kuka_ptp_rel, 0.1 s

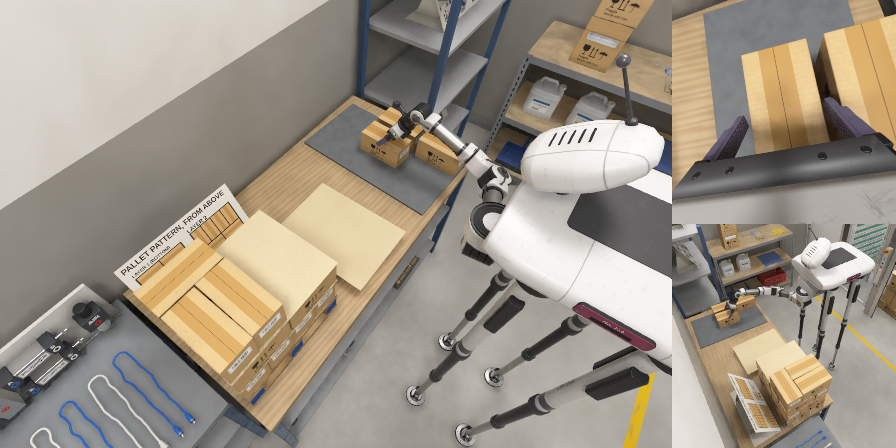R joints 82 72 -71 86 -110 72 -1, 792 -396 975, 57 -3 -82, -4 -100 0, 107. Torso joints 687. Base. Camera 239 700 2081, 34 -45 -83, -80 -60 0

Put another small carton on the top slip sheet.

PTP_REL {A1 0.12, A2 -0.09, A3 -0.05, A4 0.15, A5 -0.04, A6 -0.01, A7 0.03}
SET_base({forward 0.0, left -0.3, turn_left 0.00})
